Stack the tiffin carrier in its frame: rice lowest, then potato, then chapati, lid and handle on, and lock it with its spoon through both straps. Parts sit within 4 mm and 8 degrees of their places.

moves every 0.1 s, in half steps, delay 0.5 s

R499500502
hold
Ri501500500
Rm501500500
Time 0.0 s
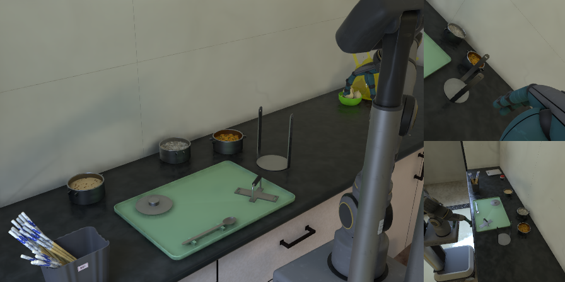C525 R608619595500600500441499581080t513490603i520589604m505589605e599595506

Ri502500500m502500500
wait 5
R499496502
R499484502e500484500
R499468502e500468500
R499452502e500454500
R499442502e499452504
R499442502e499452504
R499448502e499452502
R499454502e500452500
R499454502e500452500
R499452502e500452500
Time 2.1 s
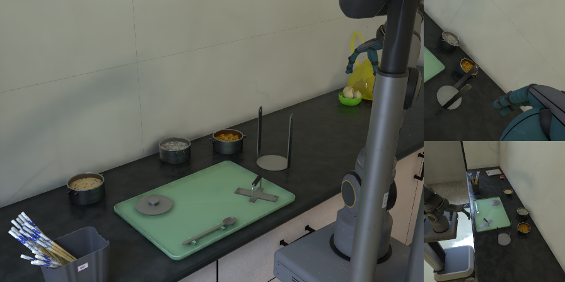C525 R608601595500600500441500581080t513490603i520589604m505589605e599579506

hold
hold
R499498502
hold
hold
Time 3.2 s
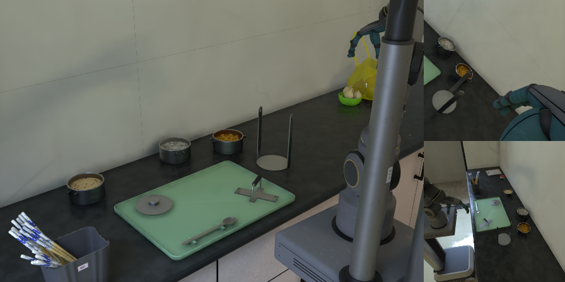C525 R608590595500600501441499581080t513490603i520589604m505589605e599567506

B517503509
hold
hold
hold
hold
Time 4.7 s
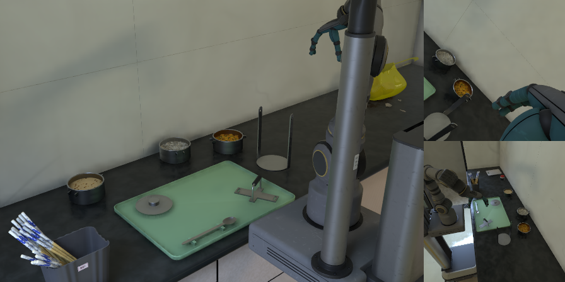C525 R582593610499600500436499577080t513491604i520585605m505587605e583567519

R387584544499510506500t500497499i500502500m500499500
R386586546499508506500
R387586544498508504500t500496499
R389582543500510504500m500501500
R389580543499510506500
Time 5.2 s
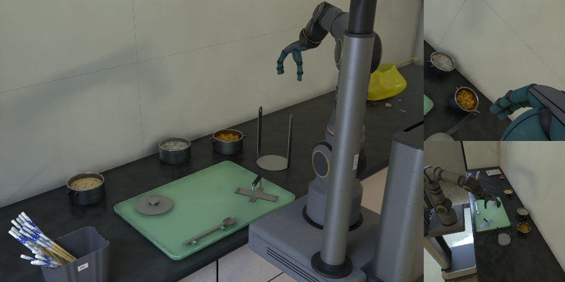C525 R557611620497600498442500581066t513501605i520578605m505581605e580566523

R387578544499510506500
R386580546499508506500
R386580546500508504500
R384580545500510504500
R381580546499510506500
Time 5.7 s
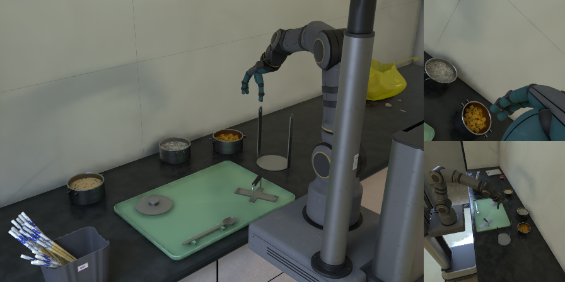C525 R531631629493600497448499585068t513499604i520580605m505580605e571568536

R381584546499510506500
R384586549499510506500
R386584546500508504500
R391578544500508504500
R409564536500508504500
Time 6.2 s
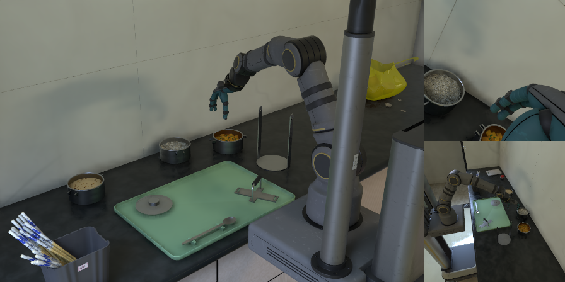C525 R504649639489599496454499589069t513499604i520580605m505580605e555578552

R431548526
R461526513
R484510506
R498500504501500503500
R501500503
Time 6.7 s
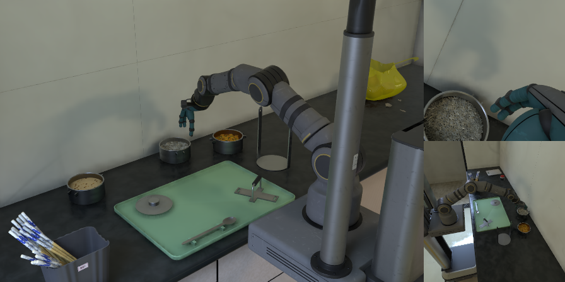C525 R476669649486599495461499592069t513499604i520580605m505580605e536603565

hold
hold
R502520501
R501540503
R501548503
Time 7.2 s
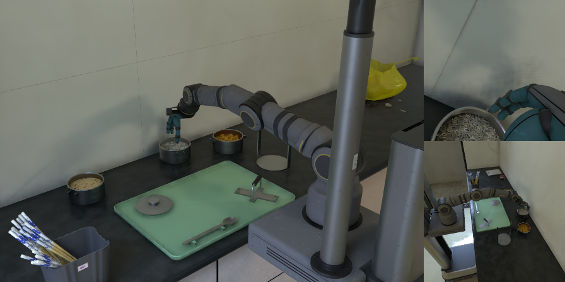C525 R467675652484599495463499593069t513499604i520580605m505580605e533619569

R502538501
R503522499
hold
hold
hold
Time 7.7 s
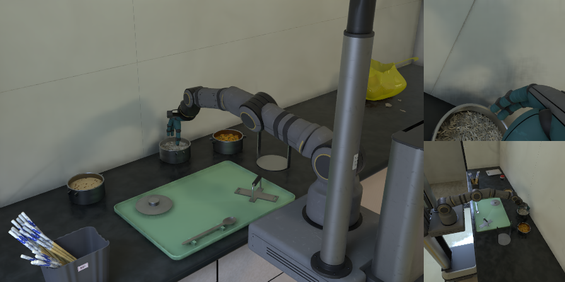C525 R467679653484599495463498593069t513499604i520580605m505580605e533621569

R502500501500502500500t500498500i500502500m500503500
Rt500492499i500505500m500509500
Rt500491499i500506500m500513500
Ri500506499m500513499
R502502501t501491498m500513498
Rt501489497i500503499m499513497
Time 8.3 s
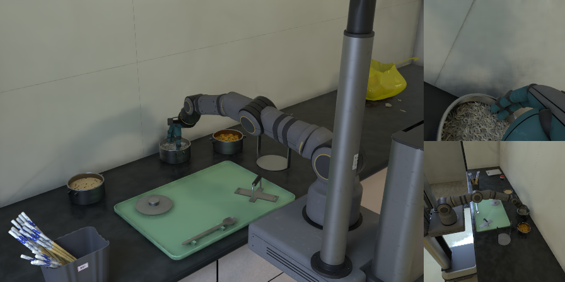C525 R467684653483598495463498593069t513499604i520580605m505580605e533623570

Rt501487496i500503499m499513497
R502500501t501485495i500503499m499514497
R503494497t501484494i500504498m499515496
R507490494500504500500t501482494m499515496
R513488486500512500500t502480493m498515495
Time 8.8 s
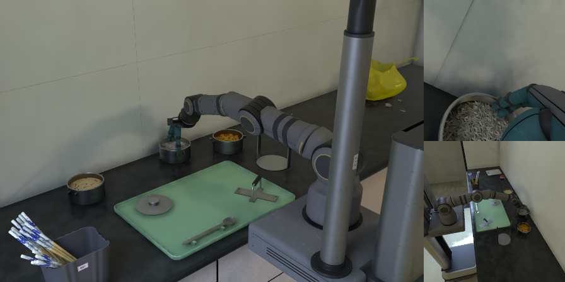C525 R467684653483599496464498593075t512498605i520587605m506585606e533623569

R519492476498520499500t502479492i501505498m498516495
R525494469498526499500t504479492
R525496467500528500500t502479491i501507497m499517495
R525496467500530500500t502478491i502508497m499518495
R525496467500530500500t501477490m499519495
R526496470498528499500t502477490i502509497
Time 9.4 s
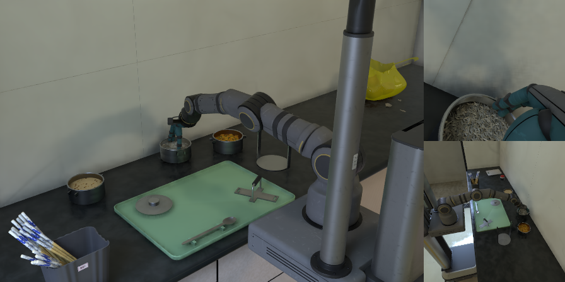C525 R469683652483599496466498594076t512497605i519586605m506586606e532618568

R522498475498524499500t503476489i502509496m498520494
R516504483500516500500t503475489i502510496m498521494
R509508491t502474488i502510496m498522493
R503510497t501473487i502510496
Rt500472486i501510496m497522493
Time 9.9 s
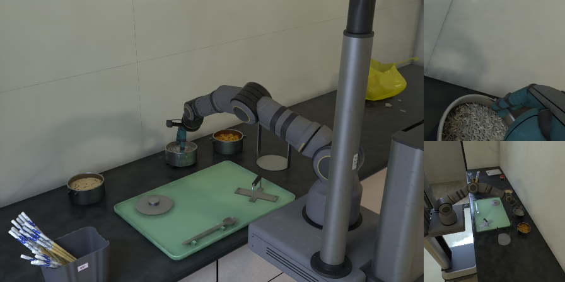C525 R474683644482598500488498599077t513496605i520586605m506586606e526609556

R503508499496502498500t501471485
Rt501469484m496523492
R504508502496500498500t501468483i501511495
R504506502t501466482i500510495m495523492
hold
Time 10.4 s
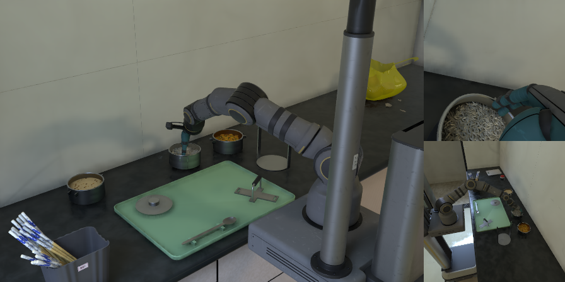C525 R477683641482598503500497600077t513497605i521587605m507587606e523607551

Rm495524492
Rt501466482i500508497
Ri500506498m495525491
Ri500504499
Rt501485495i500494503m498508498
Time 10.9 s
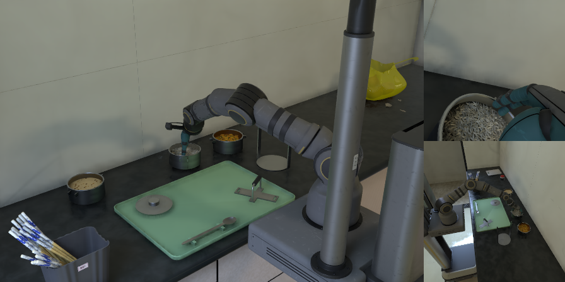C525 R477683641482598503500497600077t513497605i520588604m506587605e523607551

R504508500496502498500t501497499i500492502m499498500
Rt501500499m500496500
Rt501501499m499495500
R502502501497500501500m500497500
Rt500506501i500497500m500495500
R501500503500498500500t501523501i500488501m500487500
R501500503499484497500t499500500i500501500m500499500
R502500501500466496500t500494499m500503500
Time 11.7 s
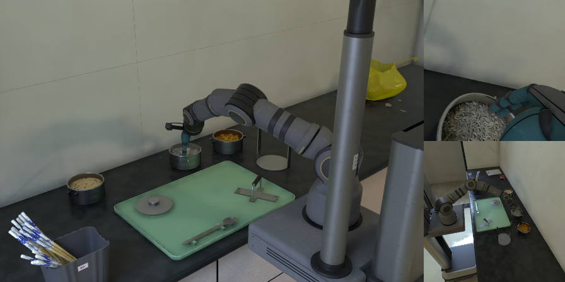C525 R477684641483599503501497600073t513497605i520581606m506584605e523608550

R503500503501450494500t499487498
R501498503501440494500m500504500
R501498503501436492500t500498499m500503500
R501496503503436493500
R501498503503436493500t500501500
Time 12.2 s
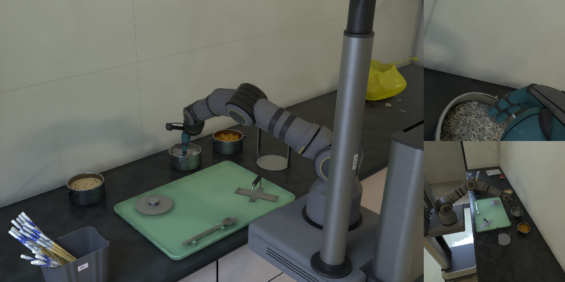C525 R477684641483599501498498600051t513510606i520573606m506574605e524607552

R501498503504434495500
R501500503504434495500m500499500
R501498503506436496500
R500500500504436495500
R502500501504438495500
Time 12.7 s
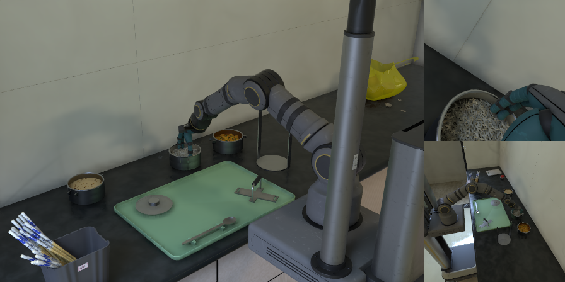C525 R478684641491600497453498588069t513498604i520580606m506581605e536602564

R503500503504448495500
R504500502503462497500
R502500501503478499500
hold
hold
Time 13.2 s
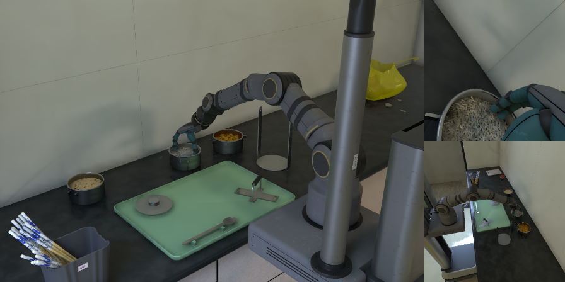C525 R478684641497600498415499553069t512498604i520580606m506580605e549606575

hold
R498500499
R497500497500498500500
R497502497500496500500
R498502499500494500500
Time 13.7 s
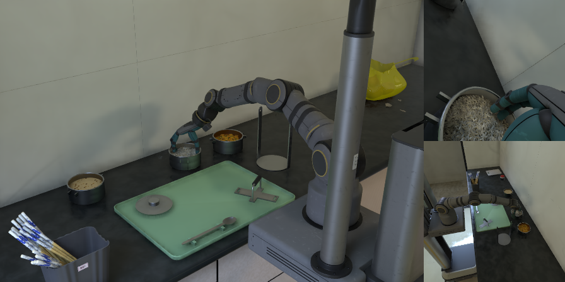C525 R478684641500600501404500527069t512498604i520580606m506580605e551613579

R498502499
hold
R498502499498500499500
Rm500502500
hold
Rt500498500i500502499m500505500
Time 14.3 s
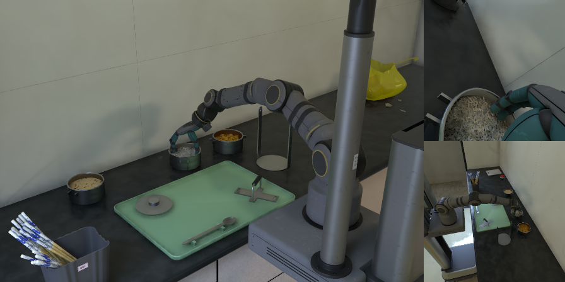C525 R478684641500600501403500525068t512498604i520580606m505580605e551614579

R500502500500502500500t500493499i500507499m500512500
Rt500491499i500509499m500515500
Rm500516499
Rt501490498m500514498
R500502500t501488497m500514497
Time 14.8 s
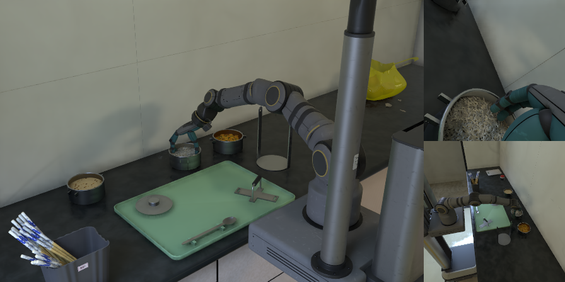C525 R477684641500600500403499524068t512498604i520580606m505579605e550614579

Rt501486496
Rt502485495i501502499m500515496
R501502498499498497500t502483494
R503494499t502481493m500516495
R502482501498500499500t504479492i500502499
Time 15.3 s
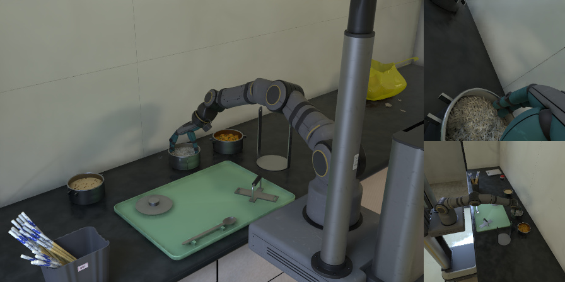C525 R477684641499600501403499525076t512498605i520588605m506586607e551614579

R506458501498506499500t501478491m500517494
R513436499500514500500t501478491m499518494
R533418499500528500500t502479491
R554414498500544500500t500479491i500506498m499521494e523396453
R565412496500554500500t503479491i500507498m499522494
R567414492500558500500t502479490i500508497m499523493
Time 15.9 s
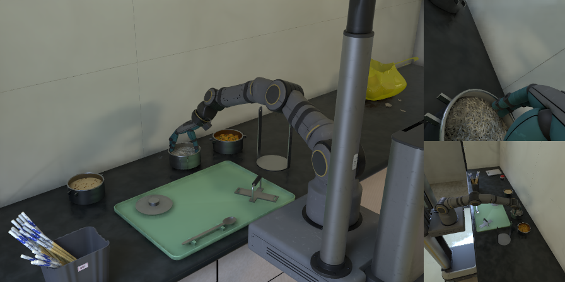C525 R477683641499600500403499525077t514496605i520586605m506586606e551613579

R567414492500558500500t503478490i501508497m499524493
R567414492500558500500t501477489i501508497m499525492
R563414495502556501500t499476489i501508497
R563416495502556501500t501475488i501509497m498526492
R563414497501558498500t501474487m498526491
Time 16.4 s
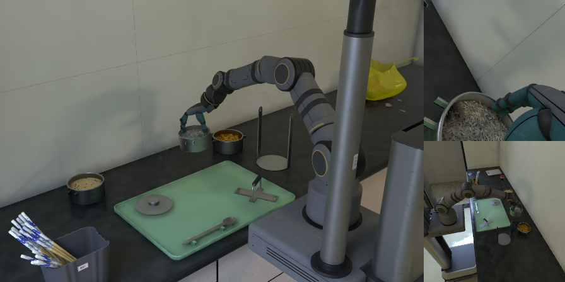C525 R487665641499600501415499553077t513495604i520585606m506585606e555595571

R563412497501558498500t503473486i501509496m498526491
R563414497501558498500t503471485i501509496m498526490
R565422496501558498500t502469484m499526490
R567438497501558498500t502468484i501510496m499527490
R567456497501558498500t501467483i502510496
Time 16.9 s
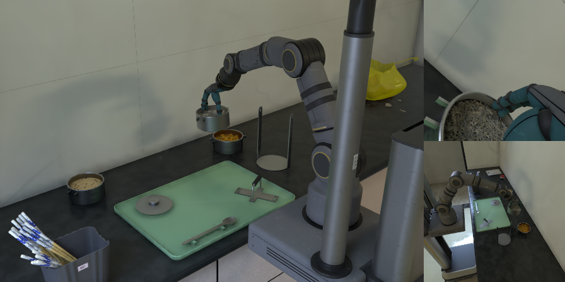C525 R503646639498600502448498585078t512496605i520587605m505587606e557578554

R567478497501558498500
R567492497501558498500t502467483m499528489
R564502498501558498500i501511495
R564506498501558498500t503467483
R563508495501556498500m498528488
